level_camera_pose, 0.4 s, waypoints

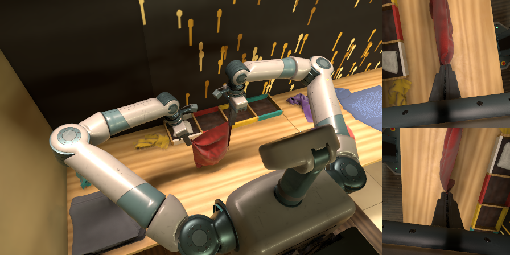R 172 757 737, 4 100 1, -33 0 94, 2. L -20 819 672, 28 96 10, 33 0 -94, 2. Base. Camera 1097, -1 73 68, 100 1 0
R543689434504600501467500594002 L495705418528596510533500406002 B500500500

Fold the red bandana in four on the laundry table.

R541683434508600503467500594000 L498712420554582519533500406000
